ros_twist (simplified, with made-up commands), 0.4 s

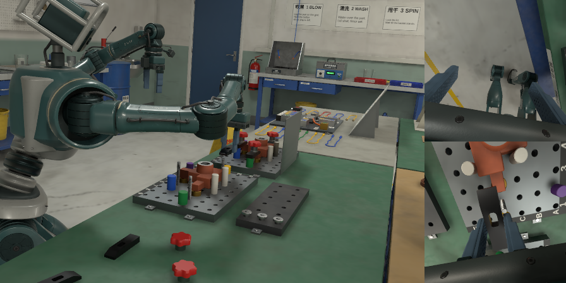R 519 -188 122, -1 0 -100, -57 82 0, 26. L 425 226 263, 0 0 -100, 0 -100 0, 110. Base. Camera -242 -1299 467, 52 82 -24, 85 -52 7

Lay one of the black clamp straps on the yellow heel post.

right_twist: {linear: {x: -0.004, y: 0.038, z: -0.043}, angular: {x: 0.00, y: 0.00, z: 0.00}}
right_gripper: {position: 0.000}
left_twist: {linear: {x: 0.000, y: 0.000, z: 0.000}, angular: {x: 0.00, y: 0.00, z: 0.00}}
left_gripper: {position: 0.110}
cmd_vel: {linear: {x: 0.000, y: 0.000}, angular: {z: 0.000}}
